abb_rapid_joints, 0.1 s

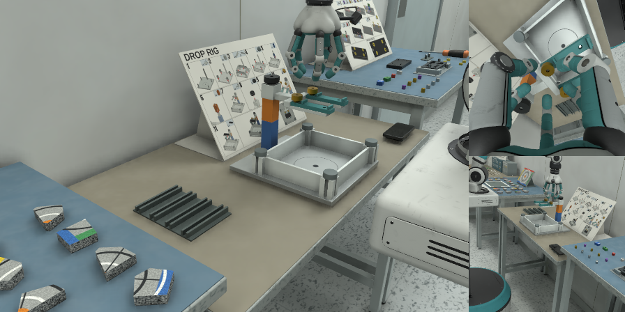R joints 29 14 107 0 59 -120, 490 -241 240, 0 0 -100, -1 100 0, 55, tips 0 -35 146, 34 -11 146, 21 29 147, -21 29 146, -34 -11 147. Torso joints 626. Base. Camera 36 642 471, 56 -71 -42, -79 -62 0
MoveAbsJ [29.4,14.2,106.5,0.1,59.2,-120.0], vmax, fine, tool0;
g_MoveTo 54.9;
Set_thumb [0.0,-35.3,146.1];
Set_index [33.9,-11.0,146.5];
Set_middle [20.8,28.6,146.8];
Set_ring [-20.7,28.9,146.3];
Set_little [-33.8,-10.6,146.7];
Set_torso [625.5];
Set_base [0.0,0.0,0.0];

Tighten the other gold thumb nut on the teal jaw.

MoveAbsJ [29.4,14.2,106.6,0.1,59.2,-119.9], vmax, fine, tool0;
g_MoveTo 74.8;
Set_thumb [0.0,-50.4,150.2];
Set_index [57.9,-18.5,150.0];
Set_middle [30.8,42.1,150.3];
Set_ring [-30.7,41.9,150.3];
Set_little [-57.8,-18.6,150.2];
